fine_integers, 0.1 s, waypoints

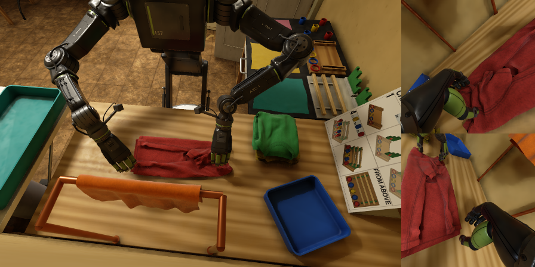R 573 -114 92, 0 0 -100, 61 79 0, 36, tips 15 22 124, 21 72 125, 4 72 125, -13 73 122, -28 75 109. L 498 227 53, 0 0 -100, -100 6 0, 62, tips 15 -9 124, 21 -85 125, 4 -86 125, -12 -86 122, -27 -87 109. Base. Camera 862 196 812, -51 -5 -86, -9 100 0
57294,-11361,9168,10162,29694,-21,3567,1499,2156,12443,2085,7205,12506,413,7242,12511,-1267,7254,12170,-2779,7461,10914,49791,22655,5341,21587,-22816,-39,6202,1533,-871,12430,2054,-8504,12507,421,-8641,12530,-1204,-8616,12182,-2712,-8679,10907,0,0,0

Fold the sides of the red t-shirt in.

57321,-11359,9118,10344,29642,-33,3518,1511,2143,12445,2083,7211,12503,420,7091,12505,-1264,7260,12166,-2775,7479,10914,49628,22936,4095,21412,-22967,-24,5862,1536,-1422,12427,2056,-8246,12507,416,-8685,12526,-1205,-8447,12180,-2710,-8701,10967,51,5,-1
